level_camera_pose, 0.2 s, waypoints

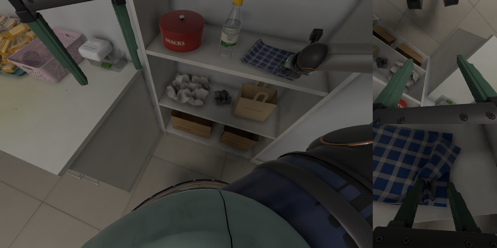R 410 416 493, 35 71 61, 87 0 -49, 44. L -129 175 212, 0 100 0, -91 0 -42, 80. Head -25 59. Camera 1286, 0 86 51, 100 0 0
R602604373535571561587500451044 L468544303500600500409500458080 E500500

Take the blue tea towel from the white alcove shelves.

R602598372536570562587499450050
